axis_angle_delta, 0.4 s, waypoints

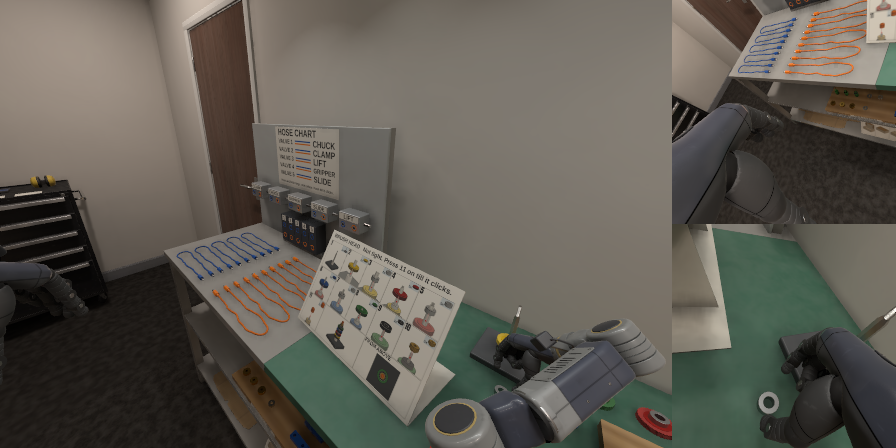R 530 -427 60, 1 26 -97, 100 -4 0, 32, tips 15 14 124, 15 79 125, 6 43 74, -10 40 66, -22 39 60. L 428 341 332, 0 0 -100, -100 0 0, 96, tips 15 12 123, 21 -106 124, 4 -106 125, -13 -107 122, -28 -104 102. Base. Camera 126 -8 595, 93 -9 -37, -9 -100 0

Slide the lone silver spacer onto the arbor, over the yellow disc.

right position: 0.2 -0.1 -2.6; rotation: -0.24 0.06 0.97 0.5; gripper: 2.5; thumb: 0.0 0.5 0.0; index: 0.0 -0.5 0.0; middle: 0.0 0.0 0.0; ring: 0.0 0.0 0.0; little: 0.0 0.0 -0.1
left position: 0.0 0.0 0.0; rotation: 0.20 0.98 0.00 0.1
base: 0.0 0.0 0.0
